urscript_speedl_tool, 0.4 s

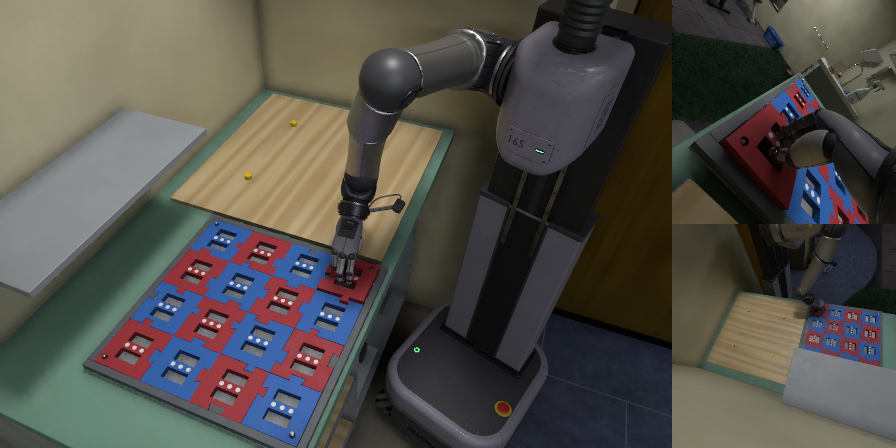R 29 804 704, -4 99 -13, -31 -14 -94, 11, tips 14 33 105, 19 57 107, 3 56 107, -8 34 54. Base. Camera 1655, 0 69 73, 100 0 0

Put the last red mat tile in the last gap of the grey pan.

speedl(in_tool([0.003, 0.000, 0.010, 0.00, -0.03, 0.00]), a=5)
rq_move(255)
set_thumb([0.000, 0.000, 0.000])
set_index([0.000, 0.000, 0.000])
set_middle([0.000, 0.000, 0.000])
set_ring([0.000, 0.000, 0.000])
set_base([0.000, 0.000, 0.000])
